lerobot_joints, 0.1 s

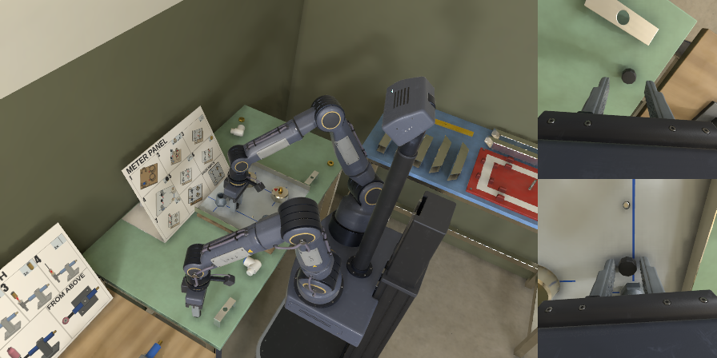R joints -40 45 -7 88 -13 59 39, 443 44 76, 0 0 -100, -6 100 0, 33. L joints 10 10 -25 111 -16 49 -3, 333 428 63, 1 0 -100, -38 93 0, 48. Torso joints 479. Base. Camera -79 997 1296, 28 -65 -70, -87 -48 10
{"right_j1.pos": -40.2, "right_j2.pos": 45.0, "right_j3.pos": -7.3, "right_j4.pos": 87.9, "right_j5.pos": -13.3, "right_j6.pos": 59.5, "right_j7.pos": 39.0, "right_grip.pos": 30, "left_j1.pos": 10.5, "left_j2.pos": 9.7, "left_j3.pos": -25.1, "left_j4.pos": 111.2, "left_j5.pos": -16.0, "left_j6.pos": 49.1, "left_j7.pos": -3.3, "left_grip.pos": 44, "t1.pos": 479.1, "forward.pos": 0.0, "left.pos": 0.0, "turn_left.pos": 0.0}

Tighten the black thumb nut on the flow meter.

{"right_j1.pos": -35.4, "right_j2.pos": 44.6, "right_j3.pos": -0.1, "right_j4.pos": 88.0, "right_j5.pos": -18.8, "right_j6.pos": 60.5, "right_j7.pos": 13.7, "right_grip.pos": 30, "left_j1.pos": 10.4, "left_j2.pos": 9.7, "left_j3.pos": -25.1, "left_j4.pos": 111.2, "left_j5.pos": -16.0, "left_j6.pos": 49.1, "left_j7.pos": -3.3, "left_grip.pos": 44, "t1.pos": 479.1, "forward.pos": 0.0, "left.pos": 0.0, "turn_left.pos": 0.0}
